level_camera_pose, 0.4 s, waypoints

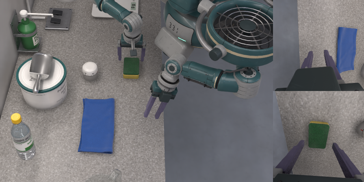R 12 1200 1200, -1 98 20, -100 -1 2, 80. L 87 1160 883, -29 94 -16, -95 -30 -8, 30. Camera 1278, 2 76 65, 100 -3 0
R503800550499598520400499502080 L522790471471594484405470492030

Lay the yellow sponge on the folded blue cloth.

R504800551500598520400500502080 L529789473478597488403476490030
